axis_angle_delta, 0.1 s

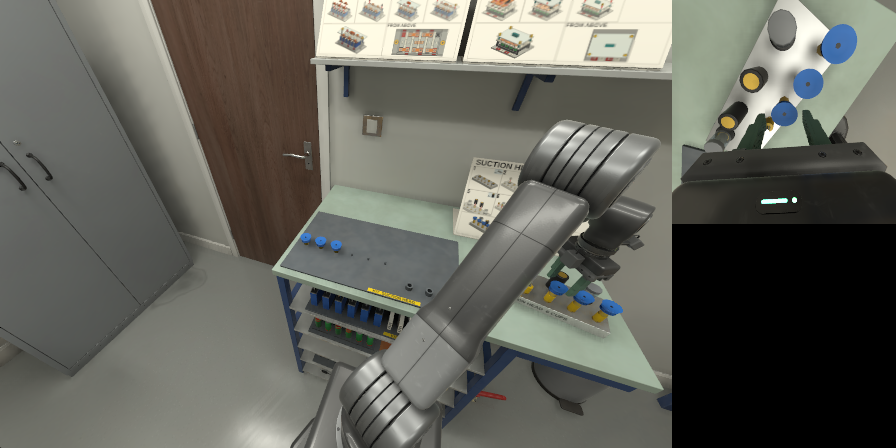R 524 -390 992, 0 0 -100, -89 -46 0, 52. Base. Camera -88 28 1533, 73 28 -63, 36 -93 0

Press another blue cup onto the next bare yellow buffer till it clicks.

position: 0.0 3.2 2.1; rotation: 0.06 0.05 1.00 1.0
